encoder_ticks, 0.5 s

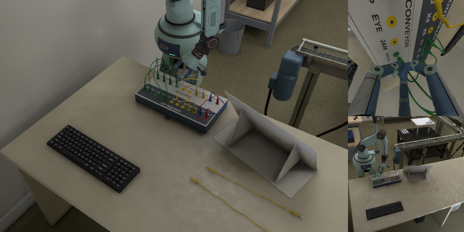R joints -59 44 136 95 -43 0, 267 176 109, 48 -40 -78, 65 -42 63, 6, tips 0 -17 147, 8 -2 141, -7 -3 141. Torso joints 311. Base. Camera 1336 882 1147, -58 -39 -71, -56 83 0
1377,2545,3601,3130,1560,2043,6,0,-17,147,8,-2,141,-7,-3,141,311,0,0,2048

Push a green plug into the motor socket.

1376,2560,3595,3119,1561,2058,9,0,-16,147,-7,-4,131,11,-5,129,311,0,0,2048
